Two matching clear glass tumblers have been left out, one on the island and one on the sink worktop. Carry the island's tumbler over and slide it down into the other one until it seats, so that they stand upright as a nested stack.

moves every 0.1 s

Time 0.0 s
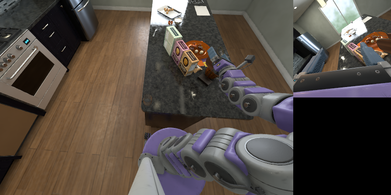C563 R603596372499507600591541498094e601551265

R499498499
R498498499 B499503500
B496509500
B492518500
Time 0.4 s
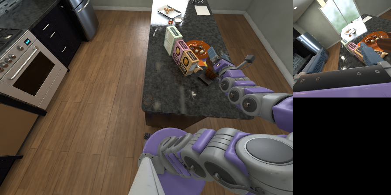C563 R602596372499507600591542498094e599552266

B488528500
B484537500
B481544500
B478550500
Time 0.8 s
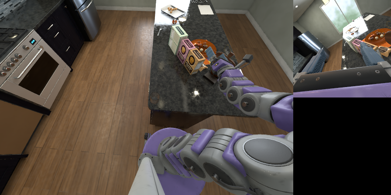C563 R600596372499507600591541498094e599551267

B476555500
B474559500
B473562500
B473563500
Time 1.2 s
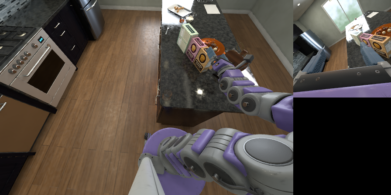C563 R601596372499506600591541498094e602551267

B473562499
B473561499
B474558500
B476554500
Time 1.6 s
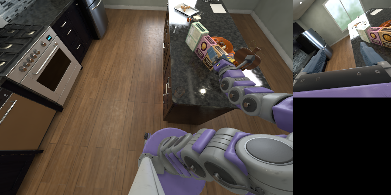C563 R603596372499506600591541498094e604551266

B479548500
B482541500
B486534500
B489526500
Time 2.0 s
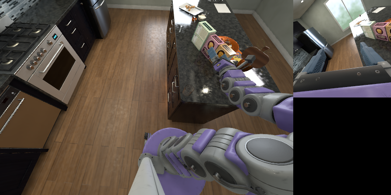C563 R604595372500506600591541498094e605551266

B493516500
B497507500
hold
hold
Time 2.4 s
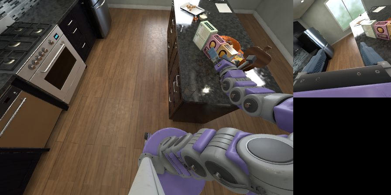C563 R605596372500507600591541498094e603552265

hold
hold
hold
hold
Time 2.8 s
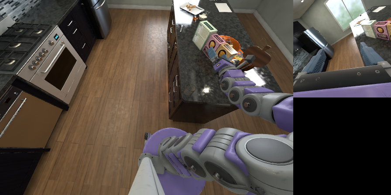C563 R603596372499507600591541498094e601551265

hold
hold
R499504499498500499500
R499511498496501498500
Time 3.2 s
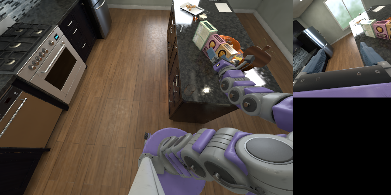C563 R603597372500508600591540497094e601551266

R500521498493502497500
R500532497490502495500
R501544496486502494500
R502553495483502493500
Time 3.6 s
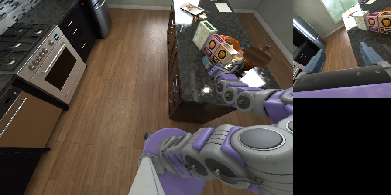C563 R604613371504525597594532488094e599551272

R502558494482502492500
R502560494482502492500
R502560494481502493500
R502560494481501493500
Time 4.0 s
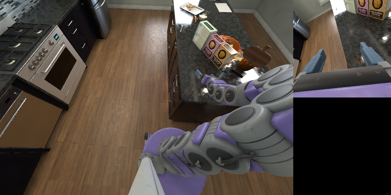C563 R605640370509549587596518480094e595554288

R502563493481501493500
R502563493482500493500
R501556494484500495500
R501547494486500496500
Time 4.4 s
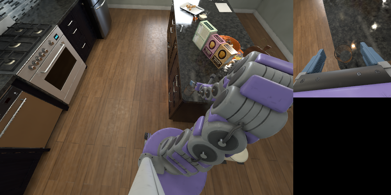C563 R606666367514568572597504478094e590565307

R500531495490500497500
R500518497494501498500
R500506499
R500501499
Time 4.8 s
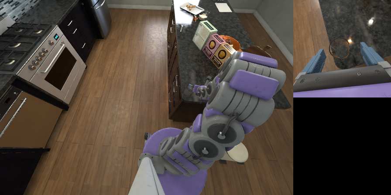C563 R606674367516573567597500477094e587570315

R499499499500500499500
hold
hold
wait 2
R499497499
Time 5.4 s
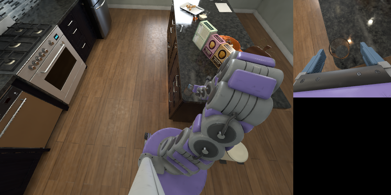C563 R606674367516572567597500477094e586570315

hold
hold
R499498499
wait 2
R499502503
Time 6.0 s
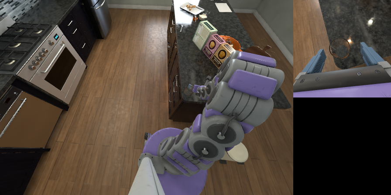C563 R606674367516572567597500477094e586570315

R498507508
R497513514
R496517518
R497514515
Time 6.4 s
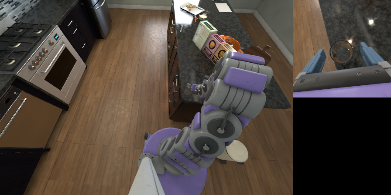C563 R605679373516573567597500477094e585575321

R497508510
R498503504
hold
hold
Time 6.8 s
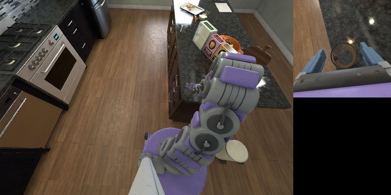C563 R605682376516573567597500477094e584578324

hold
R500503500500499500500
R500508501
R500512501
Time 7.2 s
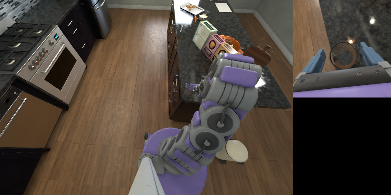C563 R605685376515573567597500478094e585580325

R500514501501500500500
R500515501
R500517500
R499518499
